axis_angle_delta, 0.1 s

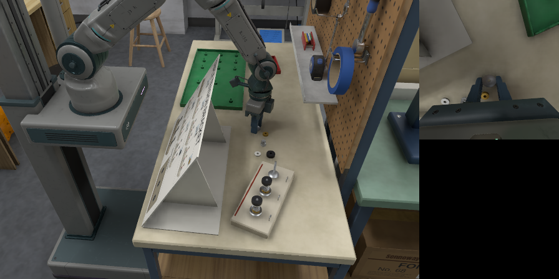R 571 27 833, 0 0 -100, 36 93 0, 29. Base. Camera 504 -848 1546, -8 74 -66, 100 9 -1

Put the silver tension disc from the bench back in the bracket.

position: 0.0 0.0 0.4; gripper: 0.9
base: 0.0 0.0 0.0
